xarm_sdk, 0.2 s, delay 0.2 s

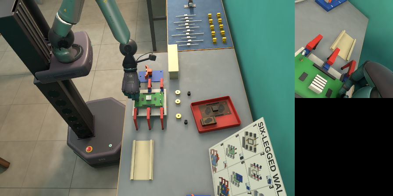R 363 -274 94, 0 -1 -100, -17 -98 1, 3, tips 16 33 124, 16 58 126, 6 44 67, -10 41 59, -22 41 54. Base. Camera 426 -919 972, -2 58 -81, 98 -13 -12
arm.set_servo_cartesian([363.0, -273.5, 93.5, 179.4, -0.3, -10.0])
arm.set_gripper_position(26)
arm.move_thumb(15.6, 32.8, 124.4)
arm.move_index(16.4, 57.8, 125.6)
arm.move_middle(6.0, 43.6, 66.8)
arm.move_ring(-10.0, 41.5, 59.1)
arm.move_little(-21.8, 40.5, 53.8)
base.move(0.0, 0.0, 0.0)

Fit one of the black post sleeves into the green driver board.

arm.set_servo_cartesian([362.8, -273.3, 92.9, 179.4, -0.3, -10.0])
arm.set_gripper_position(128)
arm.move_thumb(15.1, 26.4, 124.3)
arm.move_index(15.3, 66.6, 125.4)
arm.move_middle(6.0, 43.7, 68.8)
arm.move_ring(-10.0, 40.5, 63.8)
arm.move_little(-21.8, 40.5, 55.3)
base.move(0.1, -0.1, 0.0)
